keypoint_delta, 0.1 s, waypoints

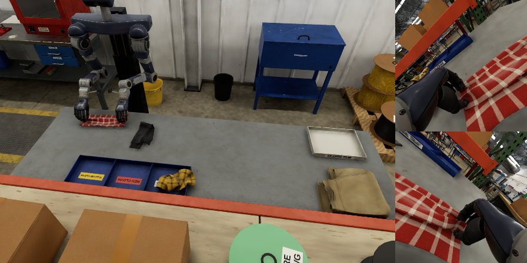R -778 1155 1321, -2 97 -26, -9 -26 -96, 26, tips 14 25 124, 21 66 126, 4 68 125, -12 65 121, -28 68 110. L -532 1154 1303, -2 97 -25, 9 25 96, 27, tips 14 -25 124, 21 -66 125, 4 -68 125, -12 -65 121, -27 -67 110. Base. Camera 1183, -1 70 71, 100 2 0

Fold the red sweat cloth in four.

R499494490501499516502508523t500501501i500501500m500499500r500502501l500501500 L499493488500500519501510526t501499500i500499500m500500500r500498500l499498500 B500500500
